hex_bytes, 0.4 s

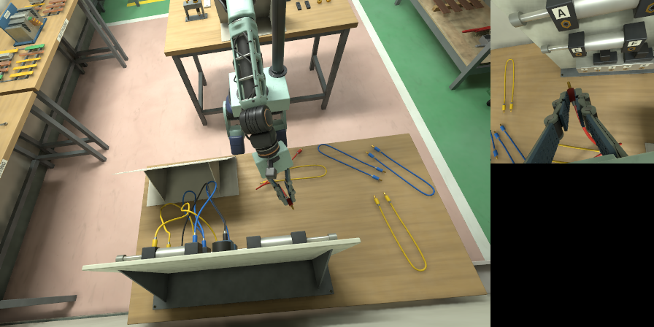R 56 713 236, 29 84 -46, -93 13 -34, 13. Base. Camera 967, -10 89 45, 99 11 0

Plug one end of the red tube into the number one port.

70C8C0C746CA7C893DFFF800800800
